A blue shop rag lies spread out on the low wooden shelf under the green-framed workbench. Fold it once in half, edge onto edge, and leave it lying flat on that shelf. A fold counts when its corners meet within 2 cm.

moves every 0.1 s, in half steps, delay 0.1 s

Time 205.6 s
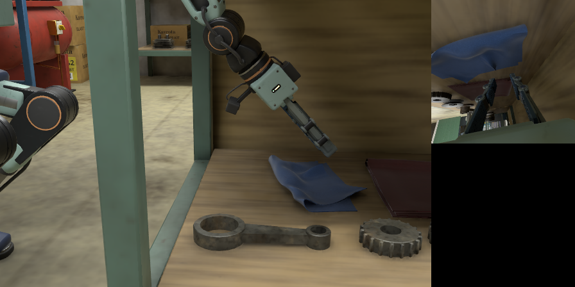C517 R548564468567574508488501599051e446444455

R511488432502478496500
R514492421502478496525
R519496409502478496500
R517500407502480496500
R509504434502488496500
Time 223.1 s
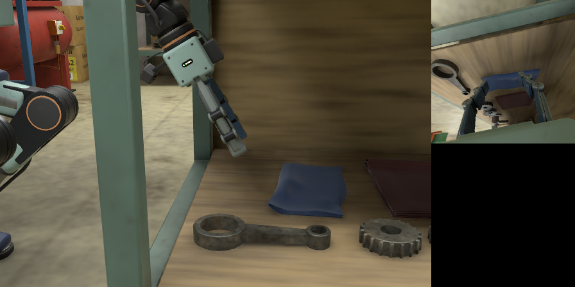C517 R501554448549587496507500600086e433412451

R427470519501500504504
R427468519e465454497
R433470516501500504500e465458497
R460482510
R487496504
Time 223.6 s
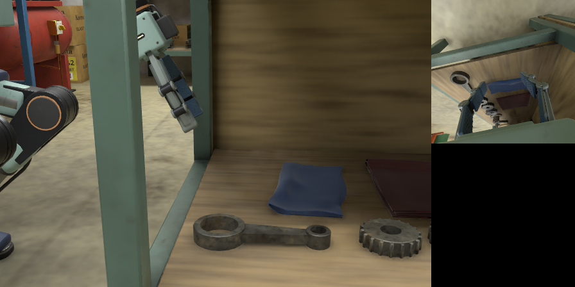C517 R484546453547588497507500600090e425401452

hold
hold
hold
hold
hold
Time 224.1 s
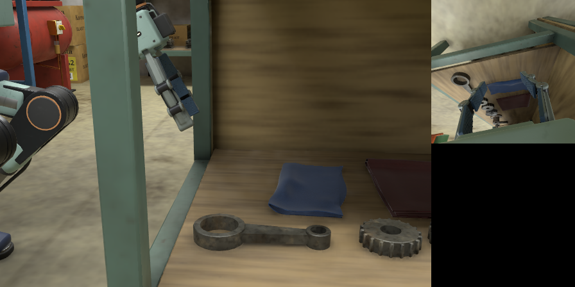C517 R484546453546589497507500600090e425401451

hold
hold
hold
hold
hold
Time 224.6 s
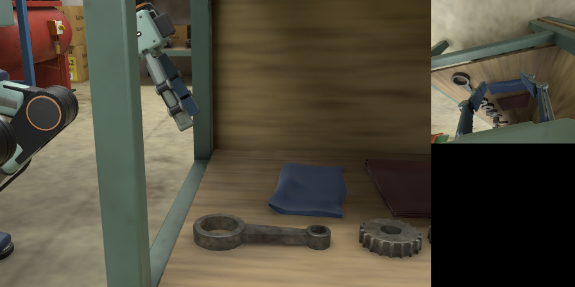C517 R484546453546589497507500600090e425401451

done
